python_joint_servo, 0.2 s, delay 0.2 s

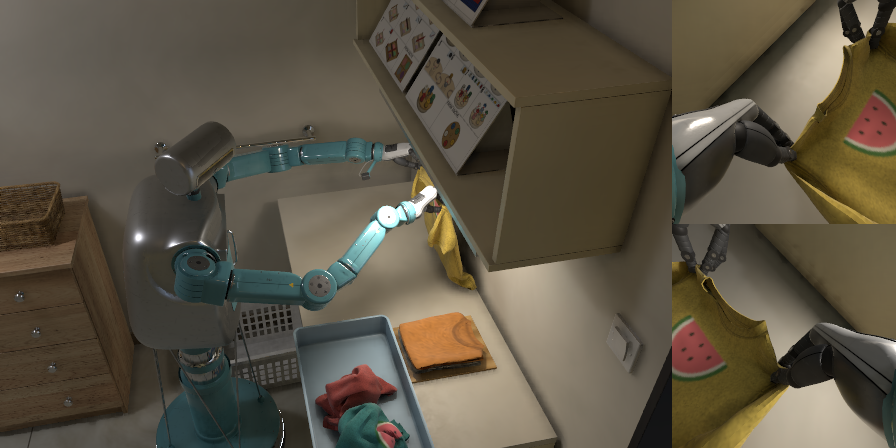R joints 82 9 -56 62 5 -30 39, 787 -24 335, 79 13 -60, 52 36 77, 0, tips 15 39 126, 18 53 126, 4 48 126. L joints 82 36 -60 70 34 -18 23, 785 215 334, 79 -12 -60, -53 35 -77, 0, tips 13 -38 125, 19 -51 126, 4 -50 126. Torso joints 278. Base. Camera 255 -1419 1378, 12 79 -60, 99 -17 -3
right.servo_j([1.428, 0.161, -0.979, 1.076, 0.083, -0.516, 0.673])
right.gripper.move(0.000)
right.move_thumb(0.015, 0.039, 0.126)
right.move_index(0.018, 0.053, 0.126)
right.move_middle(0.004, 0.048, 0.126)
left.servo_j([1.439, 0.620, -1.052, 1.216, 0.596, -0.310, 0.393])
left.gripper.move(0.000)
left.move_thumb(0.013, -0.038, 0.125)
left.move_index(0.019, -0.051, 0.126)
left.move_middle(0.004, -0.050, 0.126)
torso.move(0.278)
base.move(0.000, 0.000, 0.000)

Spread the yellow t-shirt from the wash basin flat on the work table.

right.servo_j([1.293, 0.255, -0.970, 1.356, 0.101, -0.678, 0.649])
right.move_thumb(0.017, 0.062, 0.117)
right.move_index(0.019, 0.037, 0.120)
right.move_middle(0.005, 0.041, 0.123)
left.servo_j([1.292, 0.730, -0.990, 1.464, 0.528, -0.417, 0.461])
left.move_thumb(0.017, -0.061, 0.116)
left.move_index(0.020, -0.035, 0.119)
left.move_middle(0.005, -0.043, 0.122)
torso.move(0.279)
